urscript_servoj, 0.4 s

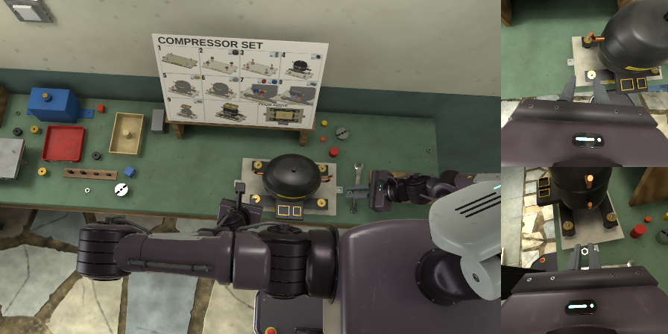R joints 60 40 -124 97 1 1 -132, 349 -7 72, 10 73 -68, 99 -13 1, 12. L joints 21 90 -98 127 25 -29 -113, 292 305 130, 56 -10 -82, -17 -98 0, 32. Torso joints 941. Base. Camera -15 275 1339, 32 2 -95, 5 -100 0
servoj([1.0534, 0.6995, -2.1569, 1.6993, 0.0096, 0.0151, -2.2964]) # right
rq_move(226) # right
servoj([0.3694, 1.5626, -1.7113, 2.2173, 0.4285, -0.5043, -1.9681]) # left
rq_move(180) # left
set_torso([0.941])
set_base([0.000, 0.000, 0.0000])

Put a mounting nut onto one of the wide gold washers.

servoj([1.1181, 0.5503, -2.1651, 1.6625, -0.1205, 0.1196, -2.3410]) # right
rq_move(233) # right
set_base([0.000, 0.000, -0.0001])
